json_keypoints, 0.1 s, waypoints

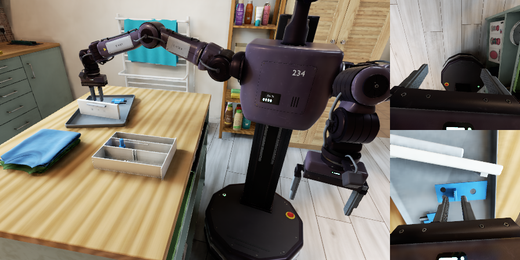R 94 -856 62, 0 0 -100, 38 -92 0, 24. L 423 133 93, 0 0 -100, 0 -100 0, 110. Base. Camera 889 -11 500, -81 -32 -50, -38 93 3
{"right": {"points": [94.7, -856.3, 181.6, 85.8, -835.8, 61.6, 102.8, -876.8, 61.5]}, "left": {"points": [422.9, 133.0, 213.5, 422.7, 68.1, 93.4, 422.6, 198.1, 93.5]}, "base": [0.0, 0.0, 0.000]}

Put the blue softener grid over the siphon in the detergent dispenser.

{"right": {"points": [94.6, -858.1, 151.9, 86.5, -837.4, 31.9, 103.3, -878.5, 31.9]}, "left": {"points": [423.1, 132.8, 213.1, 423.0, 67.9, 93.0, 423.0, 197.9, 93.1]}, "base": [0.4, -0.1, 0.000]}
